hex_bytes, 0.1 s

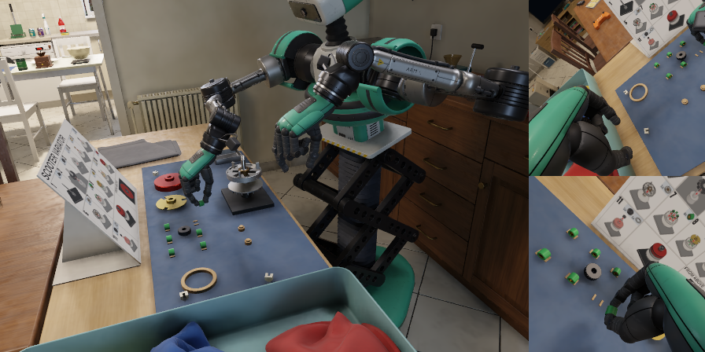R -202 500 938, 4 100 4, -91 5 -41, 1, tips 15 35 124, 16 58 125, 6 44 69, -10 40 61, -21 39 55. L 43 314 716, 0 100 0, 98 0 22, 20, tips 15 -22 124, 15 -71 125, 6 -43 74, -10 -40 66, -21 -39 60. Base. Camera 572, -3 43 90, 100 6 0

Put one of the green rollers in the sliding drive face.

7B86D775C7C77A561DFFF800800800800800800800800800800800800800800800800800800800800800CA9800800800800800800800800800800800800800800800800800800
